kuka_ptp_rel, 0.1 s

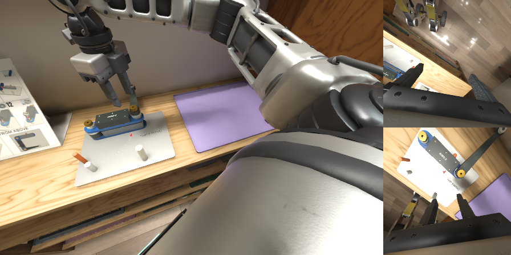R joints 99 31 -85 94 -81 100 32, 453 -113 208, 0 0 -100, 53 -85 0, 46. L joints 3 126 27 113 135 -99 34, 300 310 353, 0 0 -100, 0 100 0, 110. Torso joints 368. Base. Head -42 50. Camera 97 -52 436, 48 -43 -77, -67 -74 0

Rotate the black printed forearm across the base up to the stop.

END
